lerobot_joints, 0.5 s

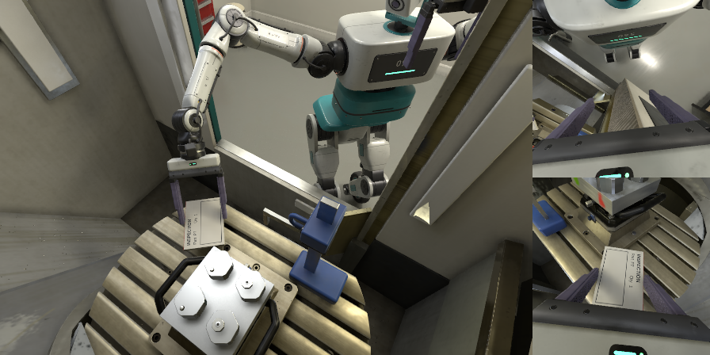R joints 3 118 -37 81 -23 33 -46, 464 -670 62, 64 -3 -77, -4 -100 0, 104. L joints 139 0 -79 66 -45 115 -99, 303 -37 354, 0 0 -100, 0 100 0, 128. Torso joints 270. Camera 865 -552 732, -60 9 -80, 18 98 -2
{"right_j1.pos": 2.7, "right_j2.pos": 118.4, "right_j3.pos": -36.8, "right_j4.pos": 80.7, "right_j5.pos": -23.2, "right_j6.pos": 32.9, "right_j7.pos": -45.5, "right_grip.pos": 81, "left_j1.pos": 139.3, "left_j2.pos": 0.3, "left_j3.pos": -78.9, "left_j4.pos": 66.1, "left_j5.pos": -45.0, "left_j6.pos": 115.2, "left_j7.pos": -98.5, "left_grip.pos": 100, "t1.pos": 270.0}

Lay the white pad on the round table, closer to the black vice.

{"right_j1.pos": -19.4, "right_j2.pos": 125.8, "right_j3.pos": -28.8, "right_j4.pos": 75.2, "right_j5.pos": -19.2, "right_j6.pos": 22.0, "right_j7.pos": -23.5, "right_grip.pos": 74, "left_j1.pos": 139.3, "left_j2.pos": 0.4, "left_j3.pos": -78.9, "left_j4.pos": 66.1, "left_j5.pos": -45.0, "left_j6.pos": 115.2, "left_j7.pos": -98.5, "left_grip.pos": 100, "t1.pos": 270.0}
